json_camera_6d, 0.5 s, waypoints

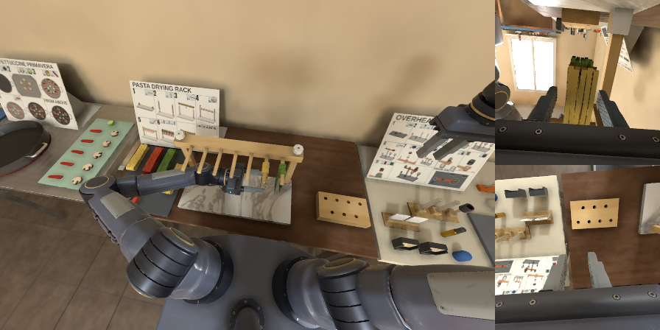R 458 -29 451, 0 56 83, -99 -13 8, 30. L 54 61 658, 99 12 -9, 15 -82 55, 58. Base. Camera 730, 0 -56 -83
{"right": {"position": [0.458, -0.029, 0.451], "rotation": [-0.155, 0.818, -0.554, -0.988, -0.131, 0.083], "gripper": 0.030}, "left": {"position": [0.054, 0.061, 0.658], "rotation": [0.004, 0.554, 0.832, 0.150, -0.823, 0.548], "gripper": 0.058}, "base": [0.000, 0.000, 0.000]}

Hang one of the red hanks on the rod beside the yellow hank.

{"right": {"position": [0.458, -0.029, 0.451], "rotation": [-0.155, 0.818, -0.554, -0.988, -0.131, 0.084], "gripper": 0.030}, "left": {"position": [0.005, 0.061, 0.658], "rotation": [0.003, 0.554, 0.833, 0.149, -0.824, 0.547], "gripper": 0.058}, "base": [0.000, 0.000, 0.000]}
